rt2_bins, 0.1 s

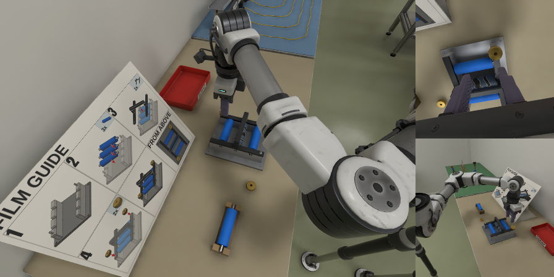R 693 18 128, 0 0 -100, 1 -100 0, 42. Base. Camera 590 429 576, 22 -52 -82, -94 -33 -4

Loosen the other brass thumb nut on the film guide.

0 131 123 125 128 128 95 157 128 128 128
